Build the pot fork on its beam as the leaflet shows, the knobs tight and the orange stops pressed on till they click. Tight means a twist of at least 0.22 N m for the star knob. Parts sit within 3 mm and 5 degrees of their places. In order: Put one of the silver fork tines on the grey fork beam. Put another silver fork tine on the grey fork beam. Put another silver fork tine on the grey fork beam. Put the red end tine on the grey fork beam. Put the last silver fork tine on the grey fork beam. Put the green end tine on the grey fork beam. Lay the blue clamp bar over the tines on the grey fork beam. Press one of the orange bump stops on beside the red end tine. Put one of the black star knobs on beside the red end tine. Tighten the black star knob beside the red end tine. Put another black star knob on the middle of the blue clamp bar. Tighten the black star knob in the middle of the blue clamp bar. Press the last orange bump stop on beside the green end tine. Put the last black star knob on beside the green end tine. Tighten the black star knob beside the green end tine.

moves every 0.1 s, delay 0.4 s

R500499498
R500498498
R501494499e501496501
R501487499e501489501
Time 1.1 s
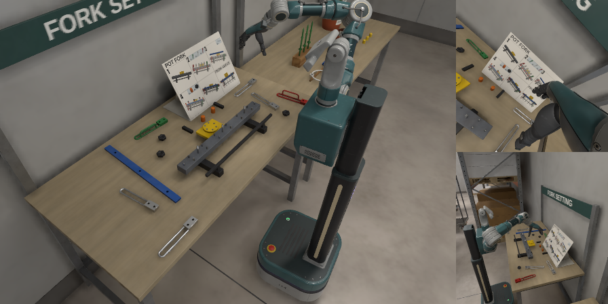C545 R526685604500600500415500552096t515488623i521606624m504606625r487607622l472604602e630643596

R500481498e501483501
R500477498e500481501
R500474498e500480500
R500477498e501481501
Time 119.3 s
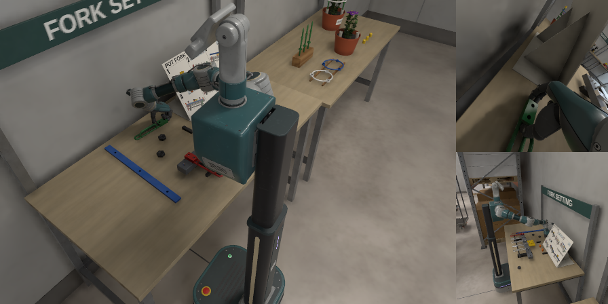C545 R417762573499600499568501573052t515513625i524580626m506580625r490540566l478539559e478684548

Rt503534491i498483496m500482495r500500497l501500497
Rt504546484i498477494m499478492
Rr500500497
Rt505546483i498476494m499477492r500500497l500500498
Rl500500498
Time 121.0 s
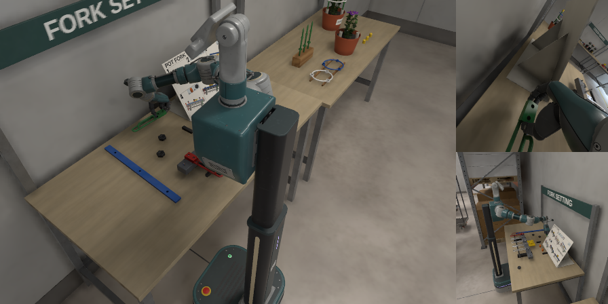C545 R417747573499600500568501573043t515517624i524575625m506575625r490541557l479540552e481678551

B492504500
B479511500
B465518500
B455524500
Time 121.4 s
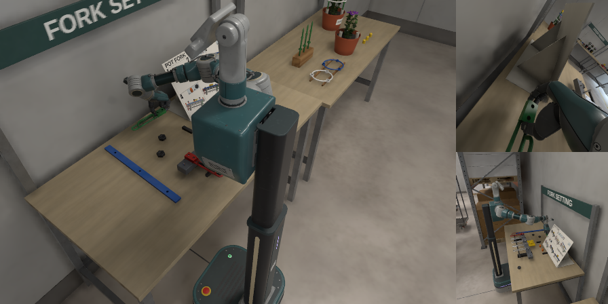C545 R417746573499600500568501573043t515517624i524575625m506575625r490543556l478542551e481677552

B450526500
B451526500
B457523500
B468517500
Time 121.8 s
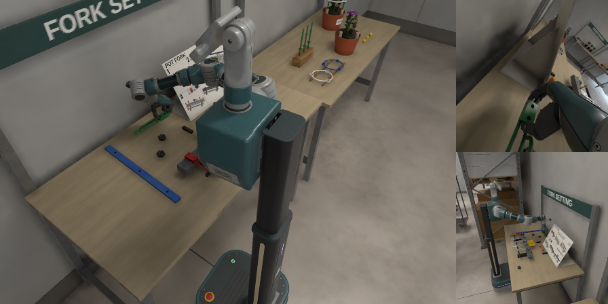C545 R423747564500600499568501573043t515517624i524575625m506575625r490543556l478542551e485677545

B482509500
hold
hold
hold
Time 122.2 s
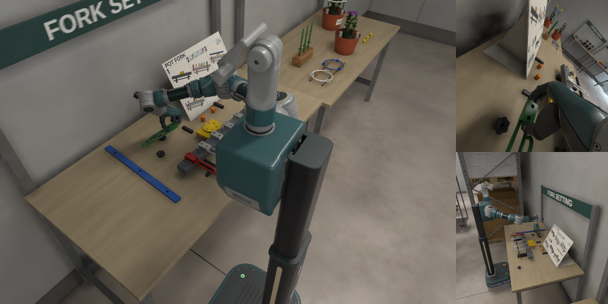C545 R434746543499600500568501573043t515517624i524575625m506575625r490543556l478542551e496677524

hold
hold
hold
hold
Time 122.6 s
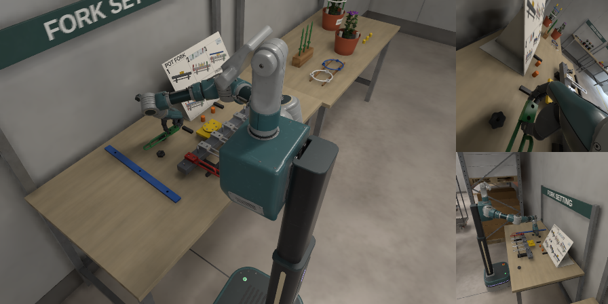C545 R435747542500600499568501573043t515517624i524575625m506575625r490543556l478542551e499677520

hold
hold
hold
R510495503500496500500
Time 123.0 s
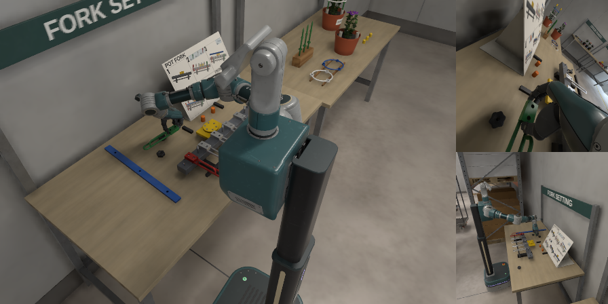C545 R436746541499600500568501573043t515517624i524575625m506575625r490543556l478542551e499677520

R521491508500491500500
R535486514500486500500
R544484518500482500500
R550481521500479500500
R553480522500477500500e570477516
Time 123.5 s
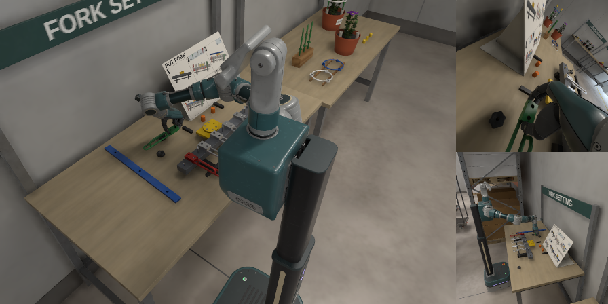C545 R437746542500600499566501575043t515517624i524575625m506575625r490543556l478542551e501677521

R554479522500476500500
R554479522500477500500
R553479522499477500500
R553478523499477500500
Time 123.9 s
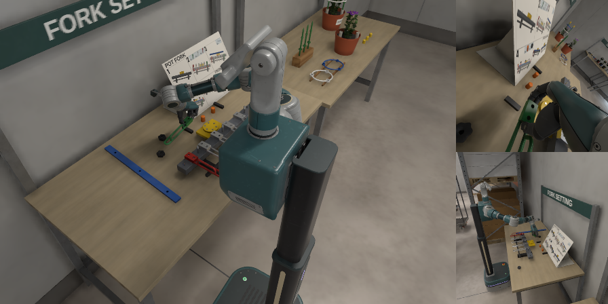C545 R454740550500600500546500589043t515517624i524575625m506575625r490543556l478542551e523671530

R554478523500477500500
R554479523500476500500
R554480523500476500500
R554482523500475500500
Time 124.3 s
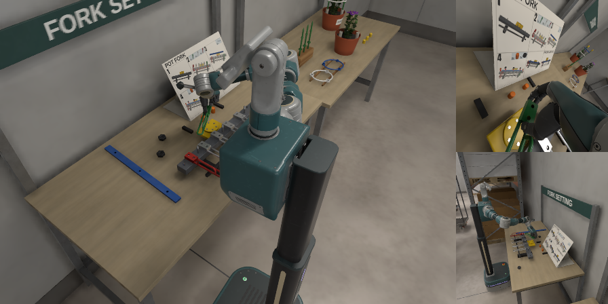C545 R477731560500600499513501599043t515517624i524575625m506575625r490543556l478542551e555663531

R552491522500473500500
R547502520500471500500
R536516515501472501500
R525527511501474501500
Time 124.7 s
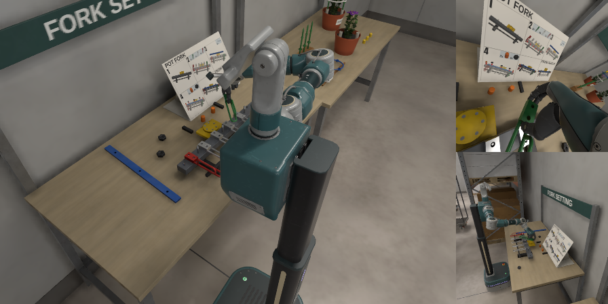C545 R500723570500600499478501598043t515517624i524575625m506575625r490543556l478542551e583656520

R515533507501477500500
R507535504501481500500
R503530501500487500500
R501521499500493500500
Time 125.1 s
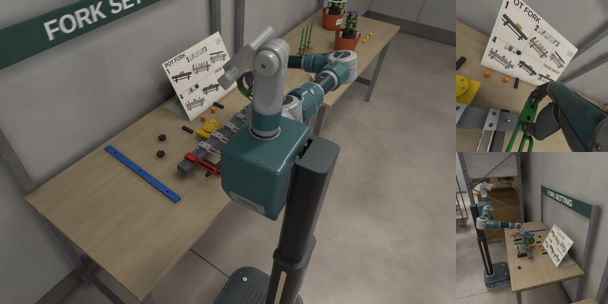C545 R519724579500600499441501581043t515517624i524575625m506575625r490543556l478542551e596653510

R500511497
hold
hold
hold
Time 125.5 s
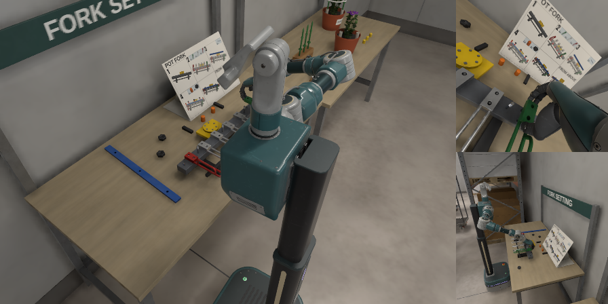C545 R524738582500600500422500562043t515517624i524575625m506575625r490543556l478542551e594654513

R500499498500500499500
hold
R499499498
R498500498
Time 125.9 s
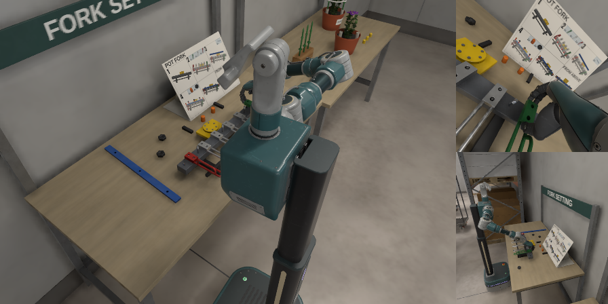C545 R524741582500600500420500560043t515517624i524575625m506575625r490543556l478542551e593654514

R498503498501499499500
R499507498
R499509498
R500509498
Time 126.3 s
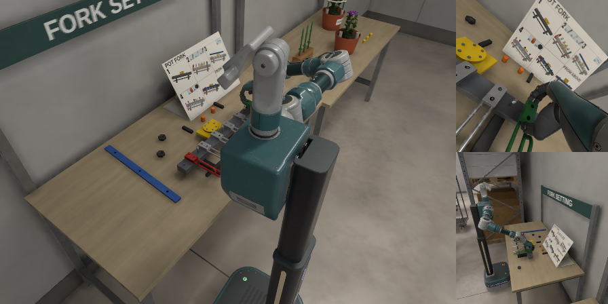C545 R524741582500600500420500560043t515517624i524575625m506575625r490543556l478542551e592654514

R500507498
R500504498
hold
Rt504546482i497475493
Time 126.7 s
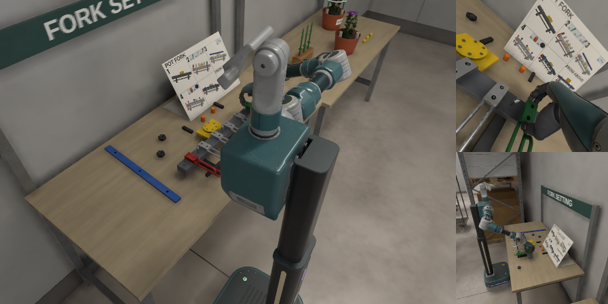C545 R523745582501600501420500560043t515517624i524575625m506575625r490543556l478542551e591655515

hold
Rt503534490i498482496m500484495
Rt501510499i500495499m500495499
Rt500499500i500501500m500501500
Rt500499500i500501500m500501500
Rt500499500i500502500m500502500
Rt500499500i500502500m500502500
Rt500494499i500506500m500506500r500499502l500499501
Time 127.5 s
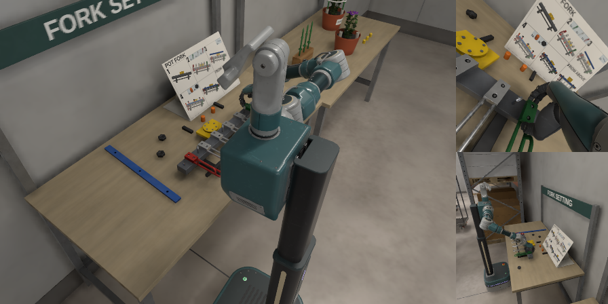C545 R524747582501600500420501560044t515516624i524576625m506576625r490543556l478542551e590655516

Rt500490499i500511500m500511500r500498504l500498504
Rt500493500i500508500m500508500r500499503l501497504
Ri500503500m500503500r500499506l501499505
R499496498t500500501
R500486498t500501500l500500502
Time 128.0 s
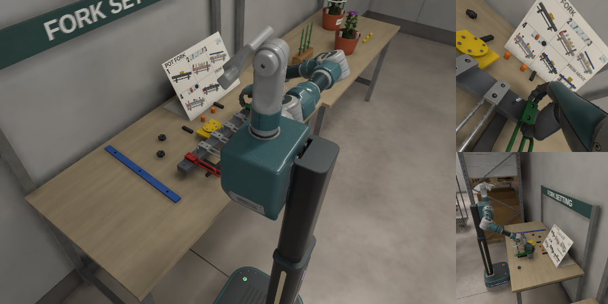C545 R524747582501600501420501560052t515513624i524580625m506580625r490543556l478542551e590655516

R500476498r500500502l500500502
R499473497t500501500r500500502
R499476497l500500502
R499486498
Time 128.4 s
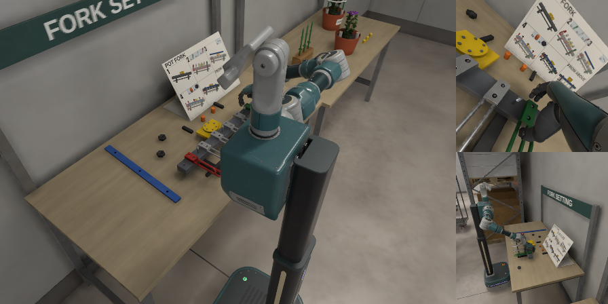C545 R524746582501600501420501560066t515506624i524587625m506587626r490541563l479540556e590655516

Rr500499501
hold
hold
hold
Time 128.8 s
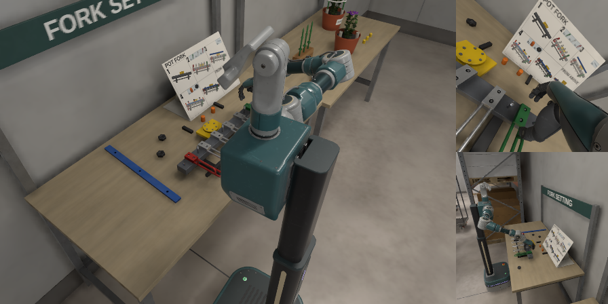C545 R523736582501600501420500560065t515507624i524587626m506587626r490541565l478539558e594654513

hold
R499499498
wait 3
Rt500499500i499501500m500499499
Rt500495501i497506501m499485494
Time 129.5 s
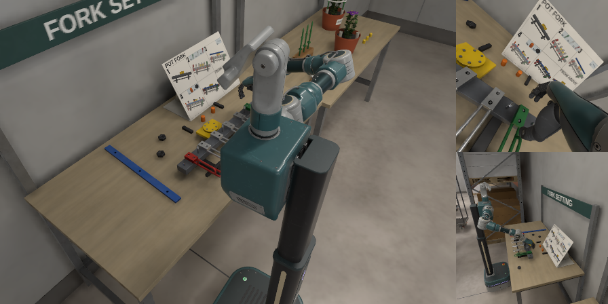C545 R523736582501600501420501560065t515507624i524587626m506587626r490540566l478539559e594653513

Rt500488500i495513500m499466479
Rt500484499i494516499m500462462
Rt500486498i494512498m501474458
Rm501490471
Rm500499488
Rm500500496
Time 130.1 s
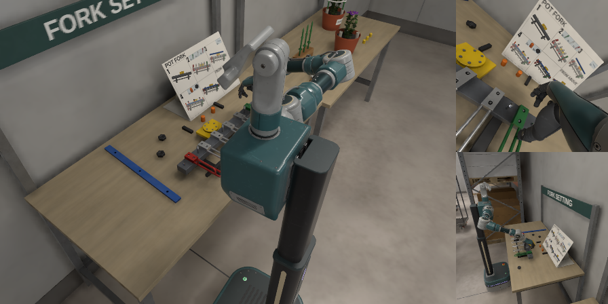C545 R523736582501600501420501560065t515499625i520597626m505561612r490540566l478539559e594653513

hold
R498492497500498500500
R495481495500494500500t500503501i500499500
R486475488500489500500t500502501i499500500
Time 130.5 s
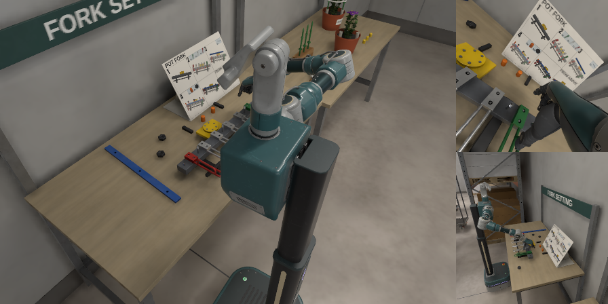C545 R523736582501600501420501560071t515488623i515604624m506544576r490540566l478539559e594653513

R475476479500485500500t500504501i500499500
R463485471500482500500t500507502i500497501m500500499
R453496465500481500500t500514503i500488503m500500497r500501498l501500498
R449505462499481500500t500503501i500497501m500499500r500501500l501500500
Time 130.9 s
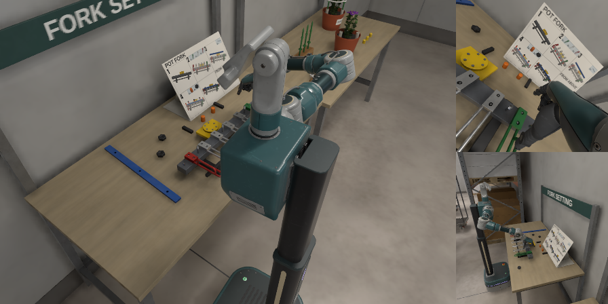C545 R522731581501600501416501555069t515489623i515602625m506544575r490540566l478539559e594653512

R449510460499482500500t500508502i500490502m500500499r500500499l500500499
R450513460500483500500t500495498i500505498m500500501r500500501l500500501
R450513459500484501500t500498498i500503498m500500501
R450513459500484501500t500496498i500504498
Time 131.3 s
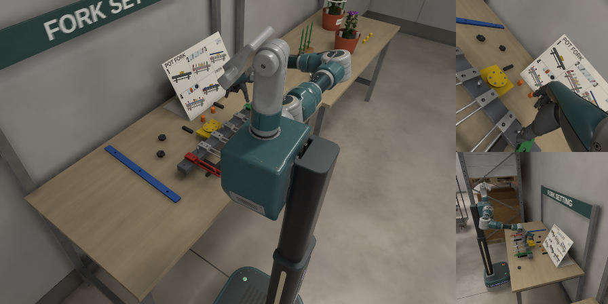C545 R505726568501600501405501531055t515499626i515595627m506544573r490540565l479539558e592654514

R450513459500483500500t500501499i500498499e463509519
R450513460500483500500t500505500i500495500e458508518
R449512460500483500500i500495500
R450513460500483500500t500505500i500494497
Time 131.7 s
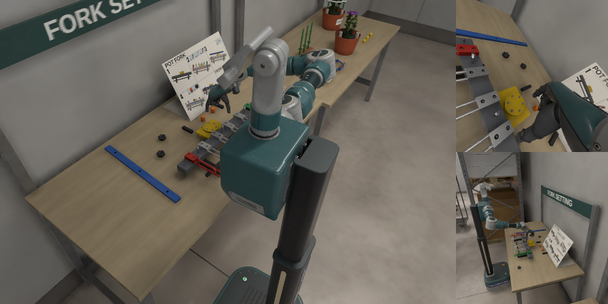C545 R484732552501600501400501507057t515497625i515596626m506543574r490540566l479539559e581657521

R450513460500483500500t500505497i500495495
R450513460500483501500t500505495i500495492e447513507
R450513460500484501500t500505493i500496493
R450512461500484501500t499503494i500496493
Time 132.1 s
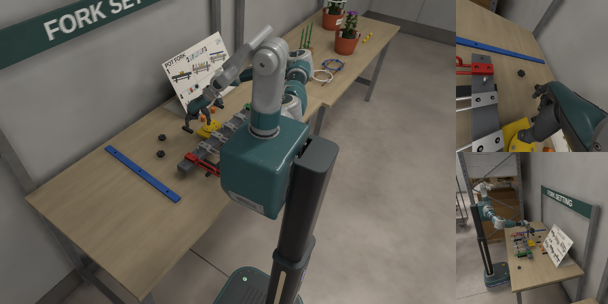C545 R462738535501600501402501481051t516501624i515591625m506543574r490541566l479539559e564661529

R451513460500483500500t499505491i500496493
R450512461500483500500t500505491i501496492e441517489
R450512461500483500500t501505492i501496494e441515484
R452511462500484501500t501504495i501496497e442517479
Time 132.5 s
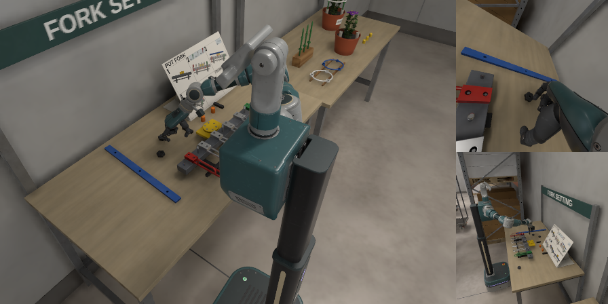C545 R440744519501600501409501458040t516508619i515583616m506543574r490541566l479539559e541667532

R455511463500485501500t500504497e445519474
R463509470500488500500t500503499i500497499e454516474
R473507478500491500500t501509498i501491498m500500497r500500498l500500498e466511478
R485504487500495501500t501502500i500498500m500501500r499500500l500500501
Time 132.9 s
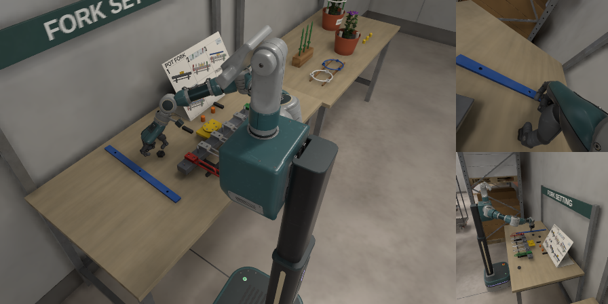C545 R419749503501600500423501436031t516514609i516578608m506543574r490541566l479539559e516674528

R495501494t501506498i501495499m500500498r500500499l500500499
Rt500497500i499504501m500500502r500500501l500500501
hold
hold
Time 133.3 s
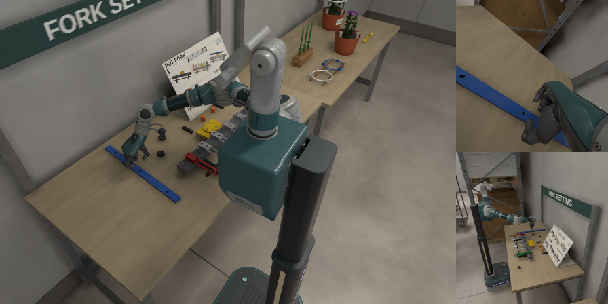C545 R404753492501600500434501425021t516521606i517571606m506543573r490541565l479539558e496680518

hold
hold
R501500500
hold
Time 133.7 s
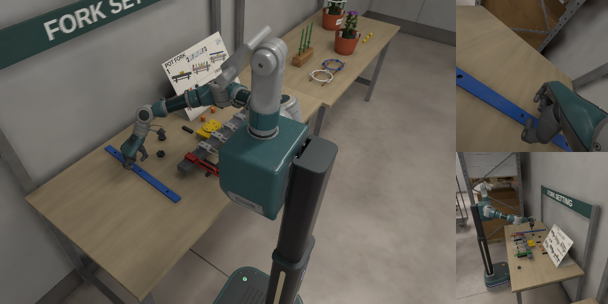C545 R404753491500600500435500424024t517520606i516574607m506543574r490540566l478539559e495681516

hold
hold
R502510499
R503521500
R503526500
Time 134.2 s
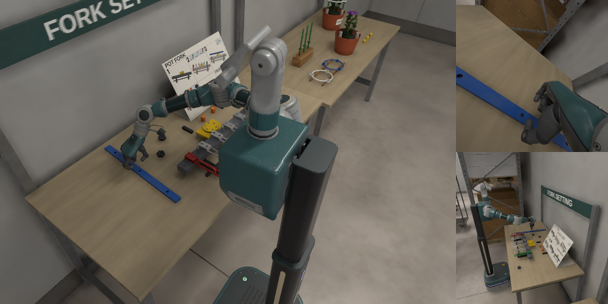C545 R404754492500600500435500424025t517519606i516574607m506544575r490540566l478539559e495681516

R501523499
R501519498
R501513499
R501507499
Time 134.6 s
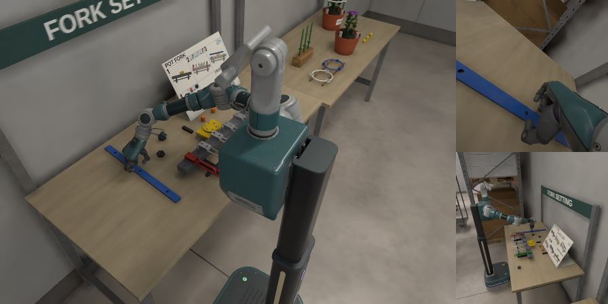C545 R405759492500600500435500424025t517519606i516574607m506544575r490540566l478539559e495683515

hold
hold
Rt500502501i500498501
Rt500504501i500496501
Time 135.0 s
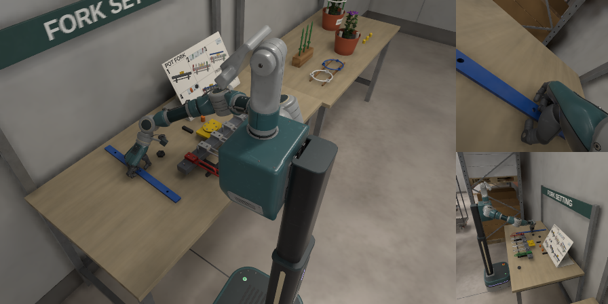C545 R405767492500600500435500424025t517519606i516574607m506544575r490540566l478539559e494689512

Rt500504500
Ri500495501
Ri501495500
Rt501503500i501495500
Ri501495500
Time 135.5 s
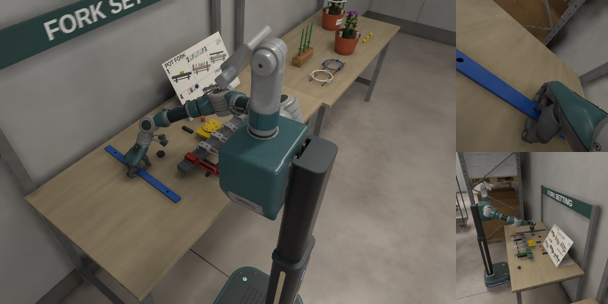C545 R405767492500600500435500424021t516521607i517572607m506544575r490540566l478539559e494689512

Rt501503500i500501500
Rt500501499i500498499
Rt500506497i501493497m500500497r500500498l501500498
Rt501511496i502487495r500500497
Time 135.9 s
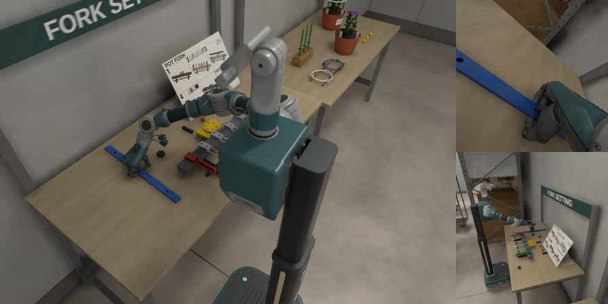C545 R405767492500600500435500424016t517524606i518567608m506544575r490540566l478539559e494689512

Rt501512496i502486495m500500497l501500497
Rt501513495i502486494m500500497r500500497
Rm500500497r500500497l500500498
Rm500500497l500500498
Rm500500497r500500497l500501498
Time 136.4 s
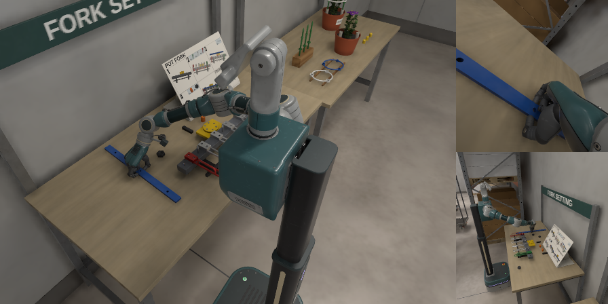C545 R405767492500600500435500424014t517526606i518567607m506544572r490540564l479539558e494689512

hold
Rm500500497r500501497l500501498
R500499499
R500491499t501513495m500500497l500501498e499492503
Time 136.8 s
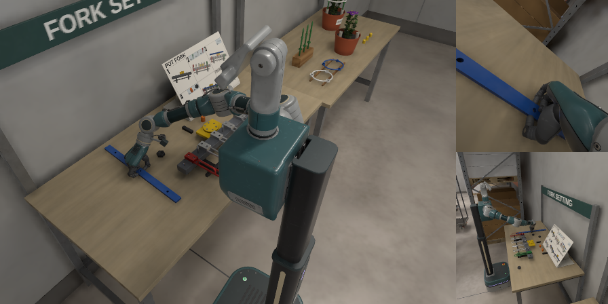C545 R405767492500600500435500424014t517526606i517567607m506544569r490540561l479540555e494689512

R500481499i503485494m500501498r499501498
R500471498
R501469497
R500478498i502486492m500501499r500502499l500500499
hold
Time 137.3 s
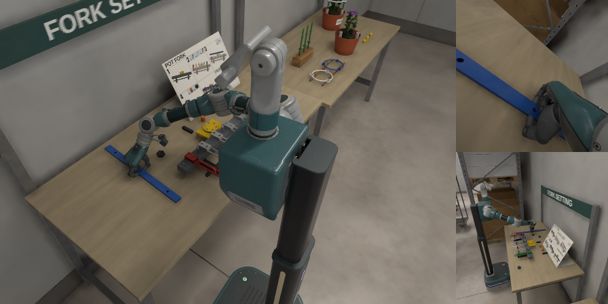C545 R405766492501600500435501424014t517526607i517567608m506544565r490541557l478541552e494688513

hold
hold
R511495504500504500500
R522490511501509500500
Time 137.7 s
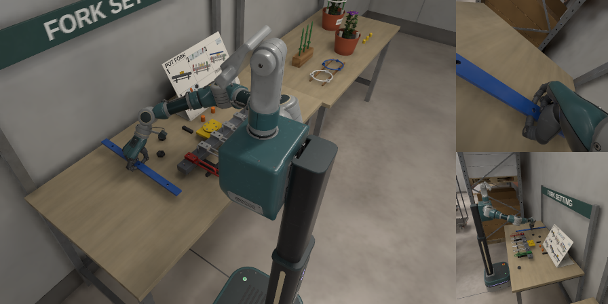C545 R405756492500600500435500424015t517526607i518566608m506545563r490542556l478542551e496682517

R536483520501516500500
R545479523500520500500e552476528
R552477526500522500500e560471526
R554477527500523500500e561474519
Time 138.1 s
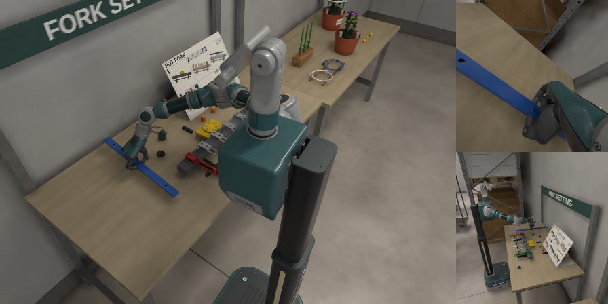C545 R406755493500600500433500426015t517526607i517566608m506545563r490543555l478542551e497682518

R555477528499524500500e566475513
R555476528499525500500
R556477528500525500500
R555476528500524499500
